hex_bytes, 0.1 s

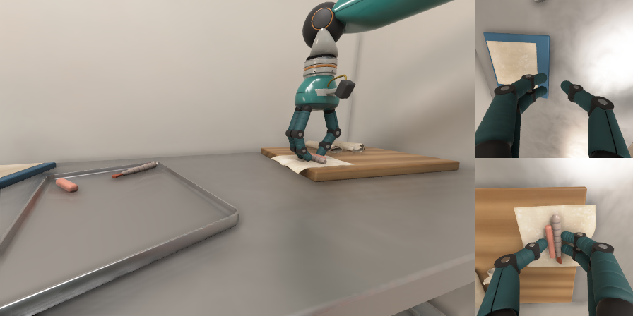R 159 70 386, 0 100 0, -97 0 -26, 20, tips 0 -19 145, 12 19 146, -12 19 146. L -420 21 204, -5 98 18, 29 19 -94, 21, tips 0 20 145, 12 -19 146, -12 -18 147. Base. Head -18 12. Camera 957, 0 21 98, 100 0 0

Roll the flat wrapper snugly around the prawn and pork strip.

7F481E800800800800DA2800800800800800800800800800800800800800800800D3C800800800800800800800800800800800800800800
